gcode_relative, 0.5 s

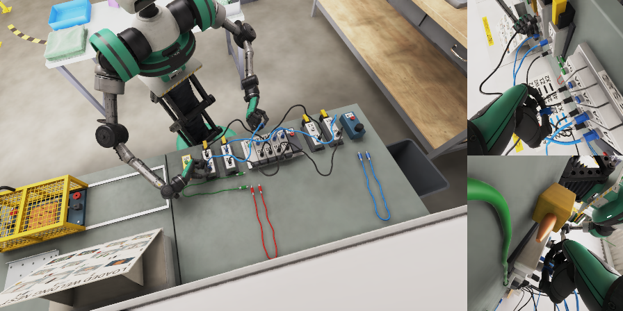R 470 -191 71, 56 80 -21, -82 57 -1, 1, tips 15 35 106, 20 57 108, 7 45 63, -10 43 56, -22 41 51. L 538 95 147, 94 4 -34, -4 100 -1, 2, tips 17 -35 105, 19 -58 108, 6 -45 63, -11 -43 56, -22 -42 51. Base. Camera 900 -344 992, -38 26 -89, 69 71 -9

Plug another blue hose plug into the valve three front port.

T1 G91 G1 X0.0 Y0.0 Z11.9 A0.0 B0.0 C0.0 S0.0
T2 G91 G1 X0.0 Y0.0 Z0.0 A0.0 B0.0 C0.0 S0.0
T2 M100 (thumb) 1.1 0.6 0.5
